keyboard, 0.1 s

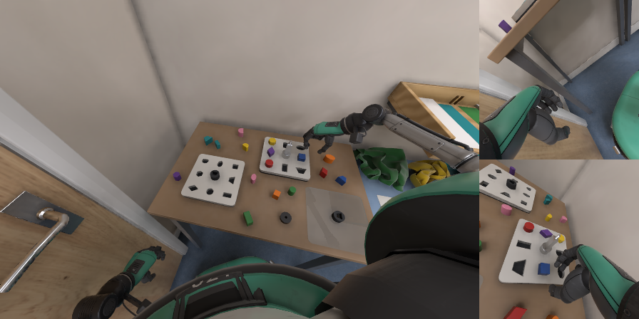R 306 463 436, 0 100 0, -80 0 61, 36, tips 15 22 125, 24 72 126, 6 72 126, -10 40 66, -21 39 59. L -289 707 62, -1 100 0, -21 -1 -98, 40, tips 15 -19 125, 21 -74 125, 4 -74 125, -12 -75 122, -27 -77 109. Base. Camera 1352, 1 78 63, 100 -2 0

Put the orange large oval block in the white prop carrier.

R> d8 e8
